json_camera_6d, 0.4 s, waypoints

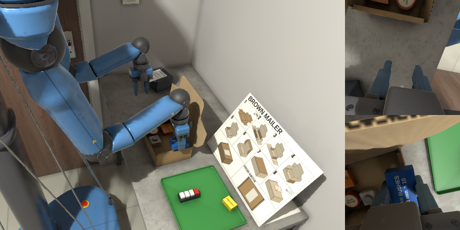R 28 108 1107, 2 73 68, 29 65 -70, 44. L -144 -109 1270, -6 78 62, -92 19 -34, 40. Base. Camera 1726, 9 -74 -66
{"right": {"position": [0.028, 0.108, 1.107], "rotation": [0.956, -0.211, 0.202, 0.292, 0.650, -0.702], "gripper": 0.044}, "left": {"position": [-0.144, -0.109, 1.270], "rotation": [0.382, 0.590, -0.711, -0.922, 0.190, -0.338], "gripper": 0.040}, "base": [0.000, 0.000, 0.000]}

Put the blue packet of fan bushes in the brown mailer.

{"right": {"position": [0.006, 0.055, 1.194], "rotation": [0.954, -0.216, 0.207, 0.299, 0.654, -0.695], "gripper": 0.034}, "left": {"position": [-0.144, -0.109, 1.271], "rotation": [0.382, 0.589, -0.712, -0.922, 0.191, -0.337], "gripper": 0.040}, "base": [0.000, 0.000, 0.000]}
